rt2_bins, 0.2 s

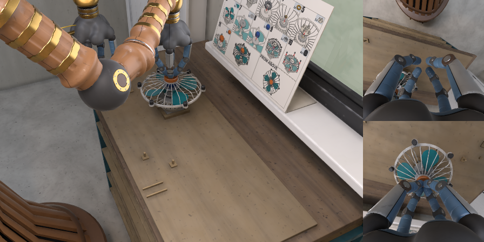R 630 39 171, 0 1 -100, 46 89 1, 5, tips 0 -12 181, 12 0 180, 0 12 180, -13 0 180. L 415 130 190, 0 0 -100, -87 49 0, 24, tips 0 22 179, 22 0 179, -1 -22 179, -22 0 179. Base. Camera 230 -881 819, 33 68 -65, 90 -43 0

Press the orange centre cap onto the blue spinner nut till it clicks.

0 122 124 140 128 128 128 222 128 124 127 134 128 127 128 136 128 123 128 128 129 128 128 128 128 128 224 128 128 128 128 128 128 128 128 128 128 128 128 128 128 128
